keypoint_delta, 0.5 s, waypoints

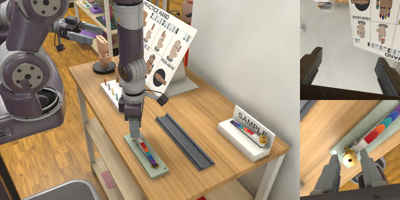R -44 610 674, 1 100 1, -8 1 -100, 37. L -210 441 1017, 96 18 -21, 21 3 98, 94. Base. Camera 668, 0 59 81, 100 0 0

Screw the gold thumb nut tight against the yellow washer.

R500500501461500488541499513 L500500500500500500500500500 B500500500
